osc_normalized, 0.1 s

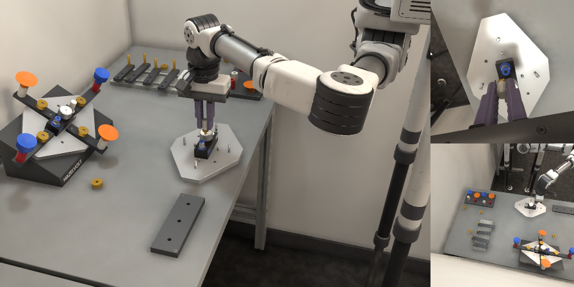R 605 154 966, 0 0 -100, 100 0 0, 12. Base. Camera 289 1085 1573, 25 -79 -56, -96 -29 -1

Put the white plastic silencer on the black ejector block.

[0.013, -0.113, -0.019, 0.000, 0.000, 0.000, 0.99, 0.000, 0.000, 0.000]
